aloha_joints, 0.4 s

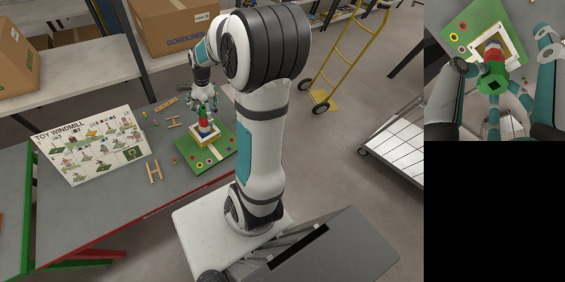R joints 9 15 112 0 53 71, 533 -77 290, 0 -1 -100, 18 -98 1, 43, tips 0 -29 146, 89 -29 145, 17 24 147, -18 24 147, -94 -30 144. Torso joints 734. Base. Camera 5 154 888, 49 -25 -83, -46 -89 0
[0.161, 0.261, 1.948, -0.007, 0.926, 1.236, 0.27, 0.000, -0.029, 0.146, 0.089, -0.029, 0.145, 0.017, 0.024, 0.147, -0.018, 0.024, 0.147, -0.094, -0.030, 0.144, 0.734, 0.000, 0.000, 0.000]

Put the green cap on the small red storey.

[0.155, 0.269, 1.951, -0.018, 0.917, 1.248, 0.18, 0.000, -0.018, 0.142, 0.090, -0.029, 0.145, 0.011, 0.015, 0.143, -0.011, 0.017, 0.143, -0.094, -0.030, 0.144, 0.734, 0.000, 0.000, 0.000]
